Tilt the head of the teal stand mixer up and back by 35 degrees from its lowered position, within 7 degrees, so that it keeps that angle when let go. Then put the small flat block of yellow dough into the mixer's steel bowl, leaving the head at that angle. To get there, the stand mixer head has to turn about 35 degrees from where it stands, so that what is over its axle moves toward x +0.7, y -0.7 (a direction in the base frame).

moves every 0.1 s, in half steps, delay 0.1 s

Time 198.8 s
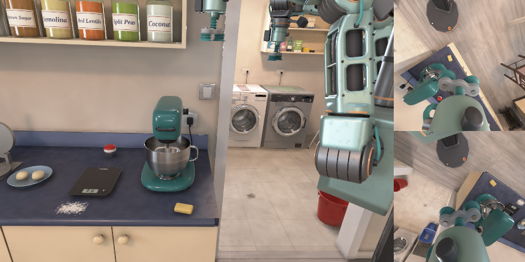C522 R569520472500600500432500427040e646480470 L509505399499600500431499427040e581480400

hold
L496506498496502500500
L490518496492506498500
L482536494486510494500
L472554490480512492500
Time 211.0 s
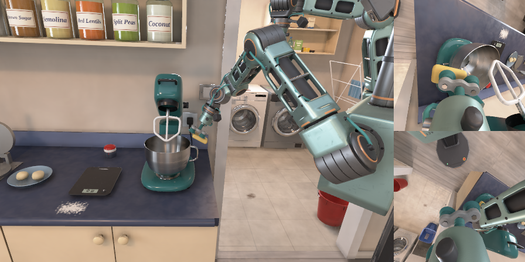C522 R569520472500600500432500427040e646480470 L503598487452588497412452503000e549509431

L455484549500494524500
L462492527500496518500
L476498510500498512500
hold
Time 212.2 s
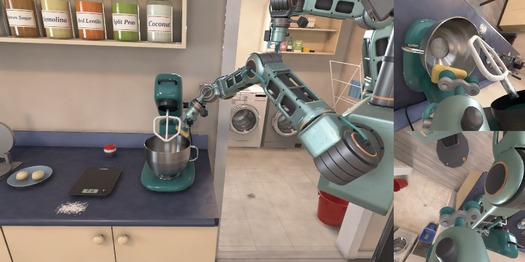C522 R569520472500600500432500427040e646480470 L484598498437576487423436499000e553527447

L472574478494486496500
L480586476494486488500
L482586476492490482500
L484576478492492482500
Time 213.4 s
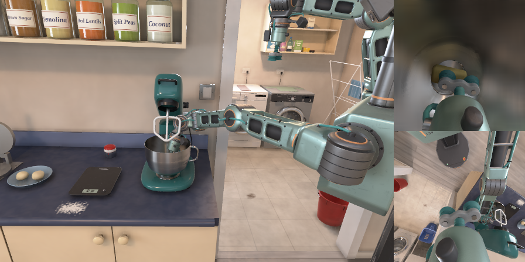C522 R569520472500600500432500427040e646479469 L472637487470589465407465491000e540570450

L500508498500502504500
hold
hold
hold
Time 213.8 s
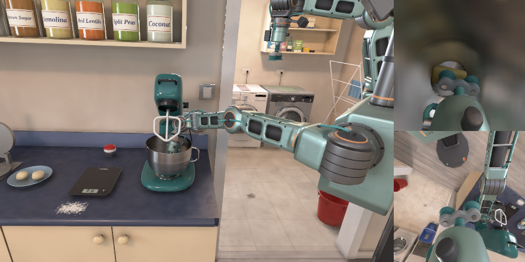C522 R569520472500600500432500427040e646480469 L472637487470589465407465491000e539570450

L498506500500500502530
hold
L500504500
hold
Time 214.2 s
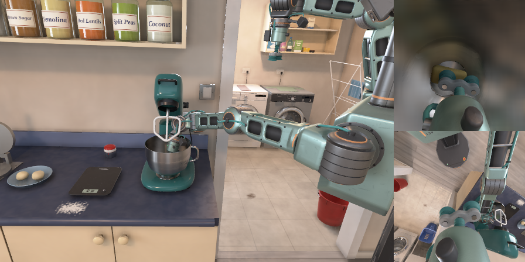C522 R569520472500600500432500427040e646480470 L472638486472589465406467491040e539571449

hold
hold
hold
Le500512500
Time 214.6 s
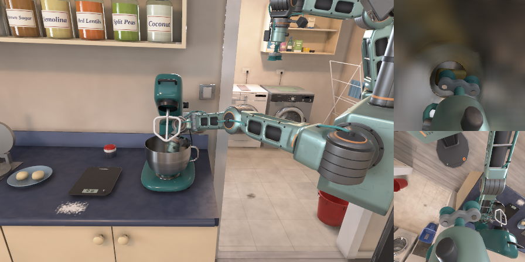C522 R569520472500600500432500427040e646480470 L472638487470589465407465491040e540571450

L498500500e500524498
L498500500e498524498
L502486504502502504500e506506502
L506470508504502510500
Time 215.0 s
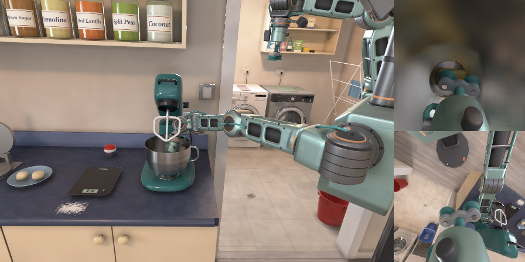C522 R569520472500600500432500427040e646480470 L472638487470589466407465491040e540574449

L510454514504504516500
L512444516506506520500e512460510
L514438518506506522500e512464508
L514436516506504520500e502454502
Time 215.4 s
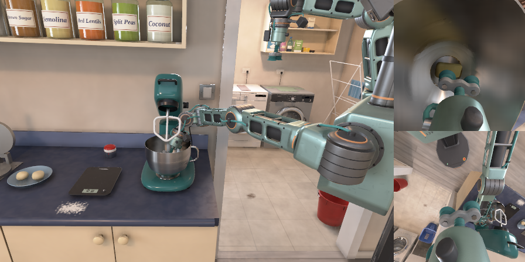C522 R569520472500600500432500427040e646481470 L474628490457586471412454493040e542567452

L514436514504506520500e492432492
L514432514504506520500
L516426520506508520500
L518424522506510518500
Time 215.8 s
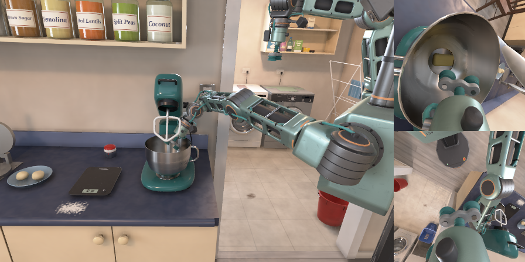C522 R569520472500600500432500427040e646480470 L476616493446580475418443494040e541555450

L522438516504510512500
L526454508502508506500
L542464503
L560468497502502500500
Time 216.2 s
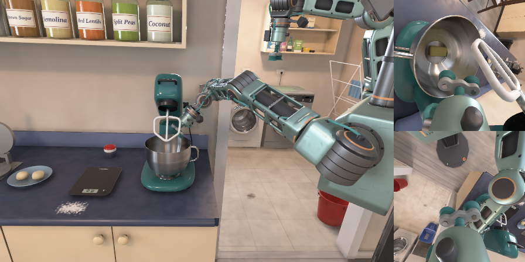C522 R569520472500600500432500427040e646480470 L481602496436575482424435498040e541541446

L580468491
L592466487
L592468487
L582472489
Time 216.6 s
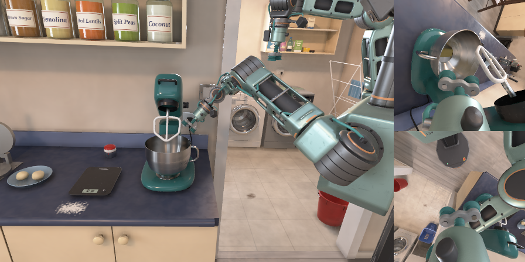C522 R569520472500600500432500427040e646480470 L499594494436575484424435498040e545526442

L562480493e542460499
L542488495e538468501
L522494496
hold
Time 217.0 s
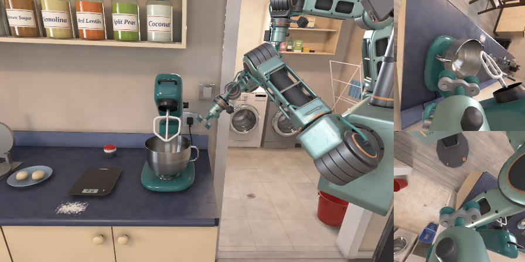C522 R569520472500600500432500427040e646480470 L510591493436575483424435498040e551520442

hold
hold
hold
hold
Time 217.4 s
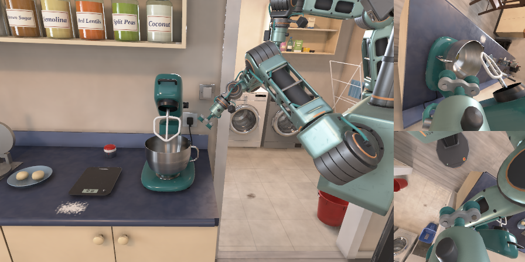C522 R569520472500600500432500427040e646480470 L511591493436575483424435498040e552519442

hold
hold
hold
hold
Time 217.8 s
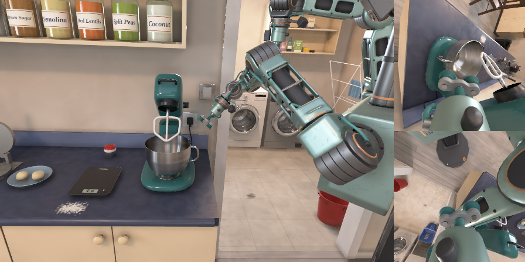C522 R569520472500600500432500427040e646480470 L511591493436575483424435498040e552519442

hold
hold
hold
hold
